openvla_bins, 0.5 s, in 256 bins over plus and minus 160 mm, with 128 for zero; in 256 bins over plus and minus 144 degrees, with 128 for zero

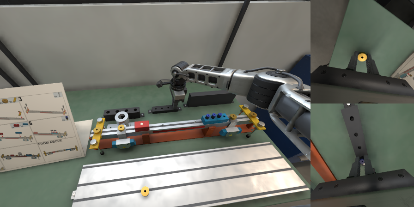R 104 8 644, 0 69 72, -12 -71 69, 13. L -577 345 351, 0 69 72, -37 -67 65, 25. Base. Head -7 46. Camera 505, 0 -70 -72

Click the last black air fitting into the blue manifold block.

143 98 82 128 128 128 0 128 128 128 128 128 128 1 128 128 128 128 128
